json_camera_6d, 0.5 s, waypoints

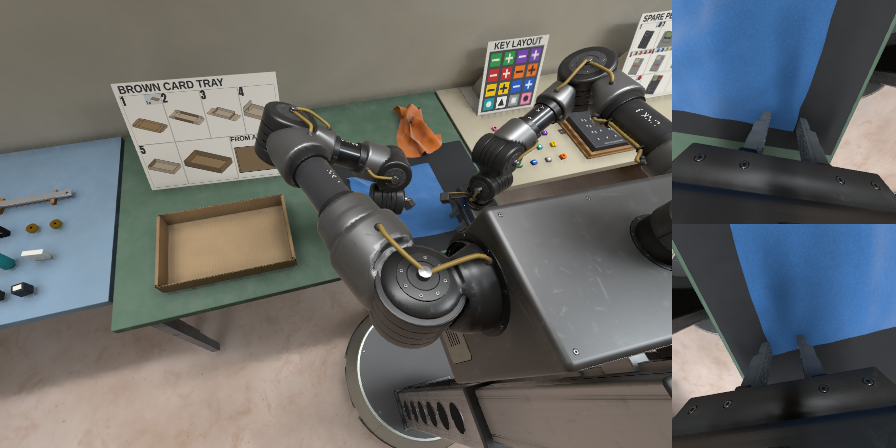R 363 -8 947, -5 45 89, -24 -87 43, 36. L 104 37 909, -5 45 89, 19 88 -44, 37. Base. Camera 1606, 4 -48 -88
{"right": {"position": [0.363, -0.008, 0.947], "rotation": [-0.970, 0.190, -0.150, -0.237, -0.873, 0.427], "gripper": 0.036}, "left": {"position": [0.104, 0.037, 0.909], "rotation": [0.981, -0.142, 0.131, 0.186, 0.880, -0.437], "gripper": 0.037}, "base": [0.000, 0.000, 0.000]}

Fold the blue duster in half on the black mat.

{"right": {"position": [0.361, -0.011, 0.951], "rotation": [-0.970, 0.191, -0.150, -0.237, -0.880, 0.412], "gripper": 0.021}, "left": {"position": [0.103, 0.034, 0.913], "rotation": [0.982, -0.139, 0.128, 0.181, 0.883, -0.432], "gripper": 0.021}, "base": [0.000, 0.000, 0.001]}
